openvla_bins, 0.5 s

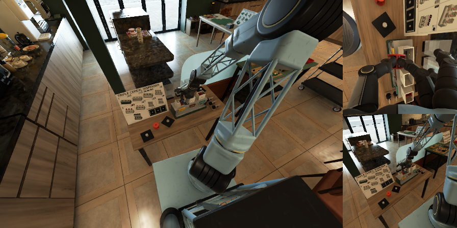R 90 -119 943, -27 38 88, -29 -91 31, 0, tips 0 -19 175, 30 95 176, 0 1 176, -30 95 176. Base. Camera 937, 0 -60 -80

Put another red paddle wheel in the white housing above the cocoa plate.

147 108 132 130 151 197 0 128 128 128 128 128 128 128 128 128 128 128 128 128 128 128
